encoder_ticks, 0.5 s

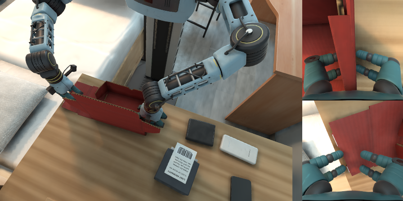R joints 60 42 -65 83 73 -85 -44, 536 -217 11, 3 14 -99, 19 97 14, 32, tips 19 -25 110, 19 23 109, -19 23 109, -19 -23 109. L joints 95 30 -119 88 96 -63 -34, 500 136 -5, 1 -1 -100, 0 100 -1, 11, tips 19 14 110, 19 -13 109, -19 -13 109, -19 13 109. Torso joints 650. Base. Camera 759 211 699, -44 -13 -89, -36 93 4
2729,2526,1308,2988,2879,1082,1551,32,19,-25,110,19,23,109,-19,23,109,-19,-23,109,3132,2386,691,3047,3145,1333,1656,11,19,14,110,19,-13,109,-19,-13,109,-19,13,109,650,0,0,2048

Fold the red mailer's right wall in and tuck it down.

2752,2509,1314,3003,2885,1050,1587,15,19,-13,104,19,23,109,-19,23,109,-19,-23,109,3119,2375,685,3035,3140,1339,1659,26,19,13,109,19,-29,119,-19,-26,118,-19,12,108,649,0,0,2048
